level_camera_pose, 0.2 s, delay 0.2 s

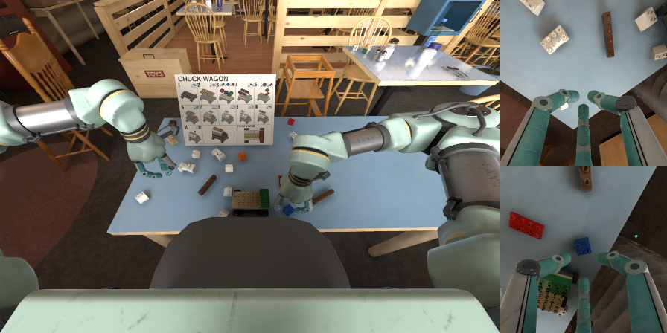R 126 496 238, 0 100 0, -14 0 -99, 45, tips 0 -31 147, 27 16 147, -26 16 147. L -279 431 319, 0 100 0, 97 0 -23, 16, tips 0 16 146, 14 -8 146, -13 -8 147. Base. Head 0 52. Camera 1292, 0 79 62, 100 0 0
R532624309500600500486500401045t500500500i500500500m500500500 L430608330500600500597500477016t500500500i500500500m500500500 B500500500 E500500

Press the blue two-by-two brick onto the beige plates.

R532627309501600500510500400045t500500501 E501500
